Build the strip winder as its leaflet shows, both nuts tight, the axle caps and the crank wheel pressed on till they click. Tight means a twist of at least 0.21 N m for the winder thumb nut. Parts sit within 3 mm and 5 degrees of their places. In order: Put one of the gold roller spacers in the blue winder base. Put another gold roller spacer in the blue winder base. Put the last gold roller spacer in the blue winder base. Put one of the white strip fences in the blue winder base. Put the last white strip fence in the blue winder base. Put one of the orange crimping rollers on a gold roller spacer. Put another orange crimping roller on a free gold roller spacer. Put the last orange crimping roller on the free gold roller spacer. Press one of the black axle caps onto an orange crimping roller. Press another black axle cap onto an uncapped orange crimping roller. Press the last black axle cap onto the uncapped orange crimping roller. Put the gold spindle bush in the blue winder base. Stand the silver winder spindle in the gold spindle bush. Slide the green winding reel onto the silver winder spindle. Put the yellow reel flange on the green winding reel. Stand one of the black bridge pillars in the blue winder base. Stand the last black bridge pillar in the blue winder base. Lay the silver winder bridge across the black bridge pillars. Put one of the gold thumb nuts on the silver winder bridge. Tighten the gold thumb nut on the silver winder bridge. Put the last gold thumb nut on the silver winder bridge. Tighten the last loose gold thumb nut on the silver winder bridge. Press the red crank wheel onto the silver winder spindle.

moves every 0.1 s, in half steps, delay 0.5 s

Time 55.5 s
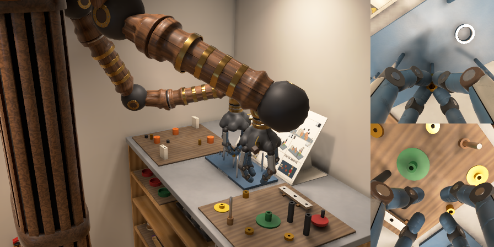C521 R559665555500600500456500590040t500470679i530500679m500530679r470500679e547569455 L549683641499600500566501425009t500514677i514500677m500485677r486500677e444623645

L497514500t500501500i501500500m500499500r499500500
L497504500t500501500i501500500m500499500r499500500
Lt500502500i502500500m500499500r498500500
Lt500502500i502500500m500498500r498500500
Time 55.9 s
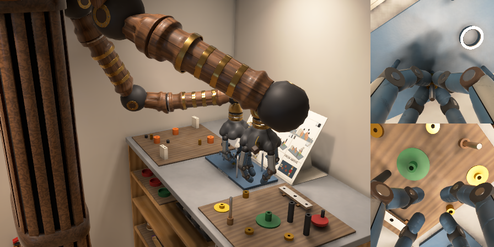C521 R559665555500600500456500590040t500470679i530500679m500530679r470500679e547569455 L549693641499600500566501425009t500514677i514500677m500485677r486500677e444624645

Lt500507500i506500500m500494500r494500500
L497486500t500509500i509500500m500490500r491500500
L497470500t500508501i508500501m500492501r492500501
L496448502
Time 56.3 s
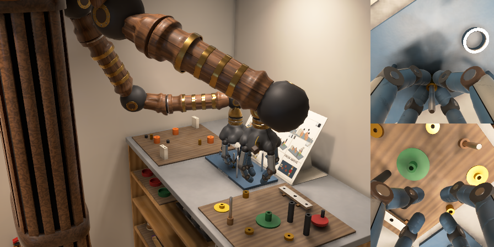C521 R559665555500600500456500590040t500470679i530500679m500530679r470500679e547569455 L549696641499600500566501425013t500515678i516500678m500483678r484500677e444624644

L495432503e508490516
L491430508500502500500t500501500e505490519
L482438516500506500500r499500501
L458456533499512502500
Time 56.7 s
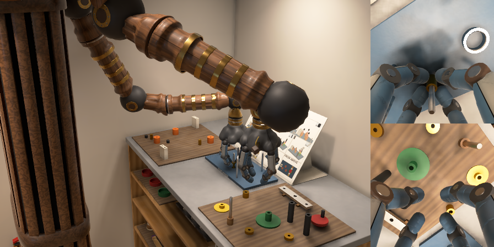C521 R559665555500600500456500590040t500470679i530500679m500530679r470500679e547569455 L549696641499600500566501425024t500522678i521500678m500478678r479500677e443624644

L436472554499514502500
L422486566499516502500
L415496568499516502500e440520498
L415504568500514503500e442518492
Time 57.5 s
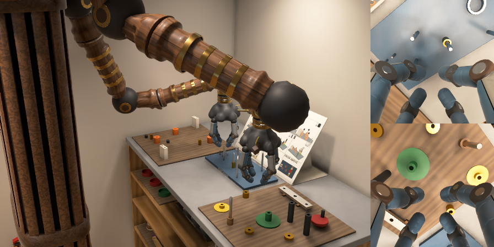C521 R559665555500600500456500590040t500470679i530500679m500530679r470500679e547569455 L536676652501600500558500419033t500526679i526500678m500474679r473500679e433627646

L418506570502514504500
L418506570502514501500
L415506571502516501500
L414506569500516503500
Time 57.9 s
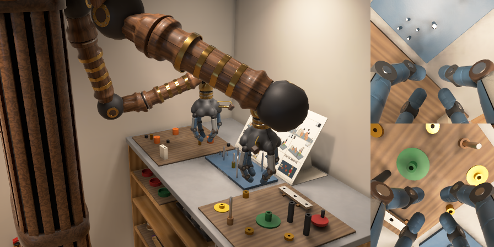C521 R559665555500600500456500590040t500470679i530500679m500530679r470500679e547569455 L518676667501600500548499412033t500526679i526500678m500474679r473500679e419632641

L417508569500514503500
L417510569502514501500e482502501
L415508571502516501500
L413506571500516503500
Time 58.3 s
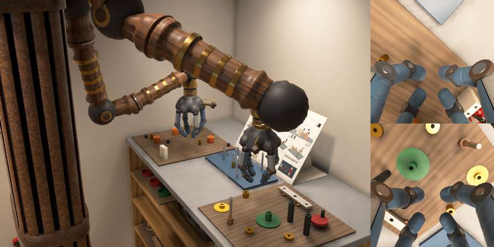C521 R559665555500600500456500590040t500470679i530500679m500530679r470500679e547569455 L501678682501600500538500408033t500526679i526500678m500474679r473500679e412635633

L417506569500514503500
L419510569502514501500
L425514565502514501500
L436518554502514501500
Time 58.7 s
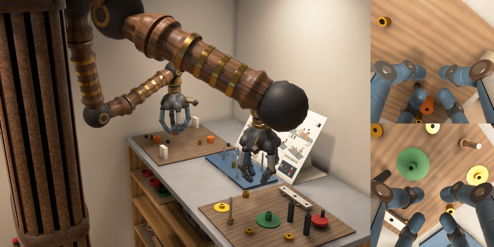C521 R559665555500600500456500590040t500470679i530500679m500530679r470500679e547569455 L483679697501600500527500404033t500526679i526500678m500474679r473500679e408636630

L449522541502514501500
L468522523502512501500
L485518509502510501500
L494510501
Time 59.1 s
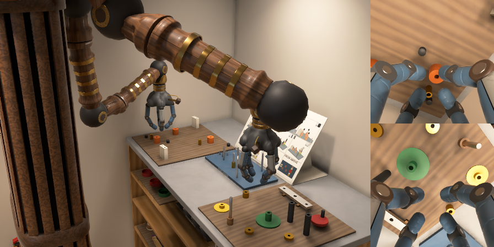C521 R559665555500600500456500590040t500470679i530500679m500530679r470500679e547569455 L465681713500600500516500401033t500526679i526500678m500474679r473500679e405636632

hold
hold
hold
hold
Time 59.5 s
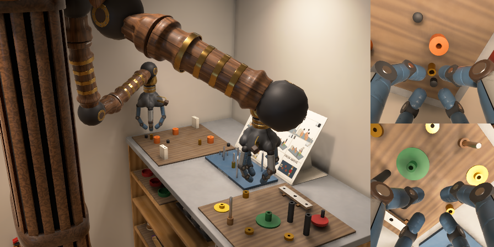C521 R559665555500600500456500590040t500470679i530500679m500530679r470500679e547569455 L454686722500600501505501400033t500526679i526500678m500474679r473500679e403635634

L500498497
hold
L500500497
hold
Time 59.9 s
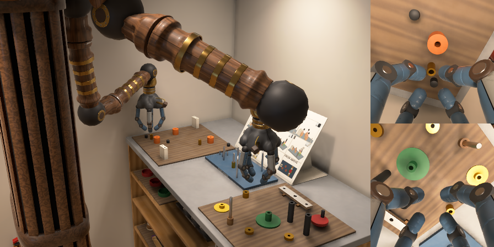C521 R559665555500600500456500590040t500470679i530500679m500530679r470500679e547569455 L454688723499600501503501400033t500526679i526500678m500474679r473500679e403635634

hold
hold
L498506499
L500514500
L500526500
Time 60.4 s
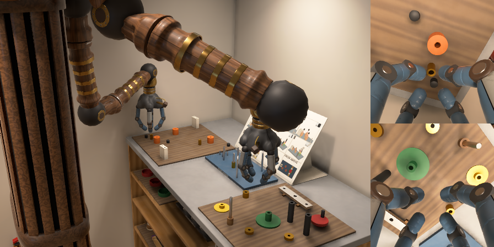C521 R559665555500600500456500590040t500470679i530500679m500530679r470500679e547569455 L454688722499600501503501400033t500526679i526500678m500474679r473500679e403635634

L498532499
L498532499
L498524499t500498500i498500500m500502500r503500500
L498516499t500492500i492500500m500508500r509500500
L496510499t500488500i489500500m500512500r512500500
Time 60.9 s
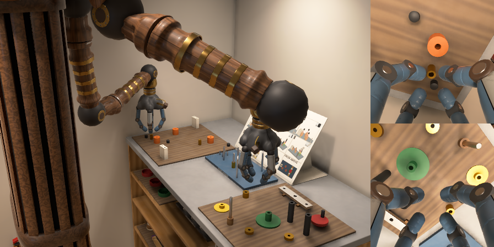C521 R559665555500600500456500590040t500470679i530500679m500530679r470500679e547569455 L454689722499600501503501400033t500526679i526500678m500474679r473500679e403635633

Lt500497499i496500498m500505498r505500498
Lt500489494i483500491m500517491r518500490
Lt500497500i497500500m500503500r503500500
Lt500493497i491500496m500509496r510500495
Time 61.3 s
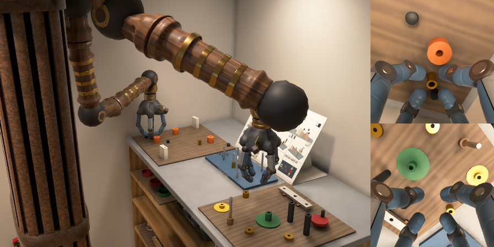C521 R559665555500600500456500590040t500470679i530500679m500530679r470500679e547569455 L454696722499600501503501400033t500526679i526500679m500474679r474500679e403635632

Lt500485491i478500486m500522486r523500485
L498498499t500479485i469500477m500532476r532501476
L498488499t500481488i472500480m500528480r528501480
L501474498t500483488i473500481m500527481r527500481
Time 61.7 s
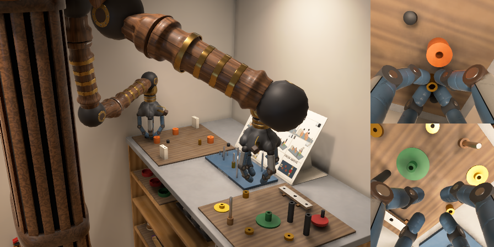C521 R559665555500600500456500590040t500470679i530500679m500530679r470500679e547569455 L454697722499600501503501400013t500517677i516500676m500484676r485500677e403636632

L513456490t500483489m500526482e494498513
L527444478498498499500i474500482
L549446465498496499500i473500481m500527481
L569454452500496500500
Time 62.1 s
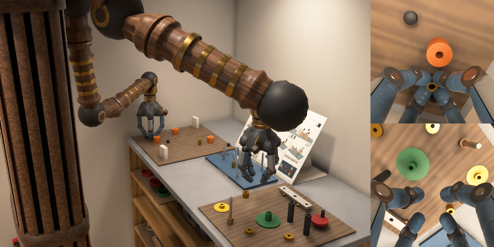C521 R559665555500600500456500590040t500470679i530500679m500530679r470500679e547569455 L454697722499600501503501400009t500514677i515500677m500486677r487500677e403636632

L579466446500496500500
L581474444
L579482443498498499500
L581486444498496499500
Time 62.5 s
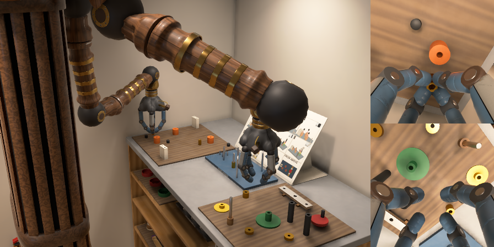C521 R559665555500600500456500590040t500470679i530500679m500530679r470500679e547569455 L457689720500600501504501400009t500514677i514500677m500486677r487499677e403635633

L581488444498496499500e515490532
L581490444498496499500e517488537
L581490447e523488539
L584490447500498497500e532486541
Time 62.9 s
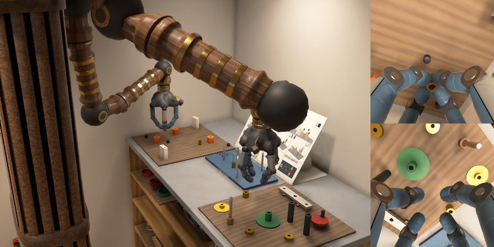C521 R559665555500600500456500590040t500470679i530500679m500530679r470500679e547569455 L474681709500600501506502400009t500514677i514500677m500486677r487500677e406635634

L582488445500496497500
L582488442
L582490442498496499500
L582488442
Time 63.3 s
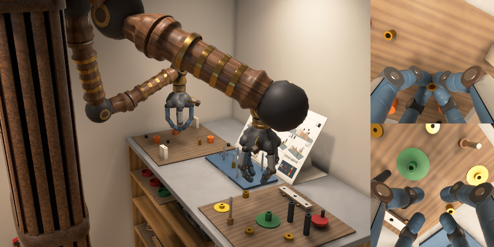C521 R559665555500600500456500590040t500470679i530500679m500530679r470500679e547569455 L492678697499600501510501400009t500514677i514500677m500486677r487500677e410633639

L581488444500496497500e555476534
L581490444
L581490444500498497500
L582490445500496497500
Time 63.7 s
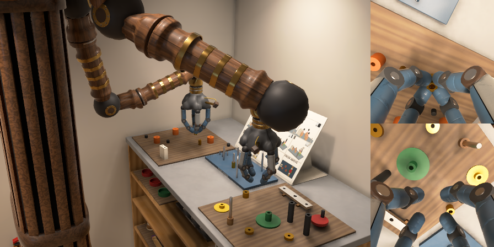C521 R559665555500600500456500590040t500470679i530500679m500530679r470500679e547569455 L511676684499600501512502401009t500514677i514500677m500486677r487500677e417630647

L581492447498496496500
L577496449498496496500e569466509
L562504457
L547510471500498497500
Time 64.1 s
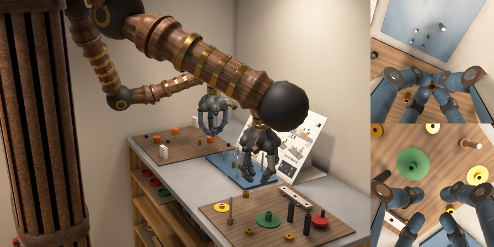C521 R559665555500600500456500590040t500470679i530500679m500530679r470500679e547569455 L530674672498600502515502401009t500514677i514500677m500486677r487500677e430625653

L527516483500496497500
L509514495
L500508500
hold
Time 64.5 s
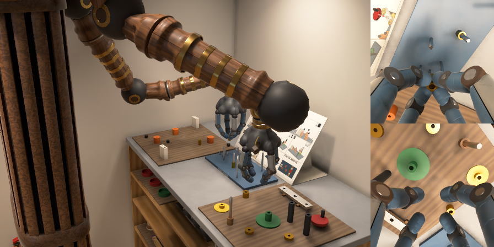C521 R559665555500600500456500590040t500470679i530500679m500530679r470500679e547569455 L548673660499600501518502402009t500514677i514500677m500486677r487500677e445619656

hold
hold
hold
L496498502
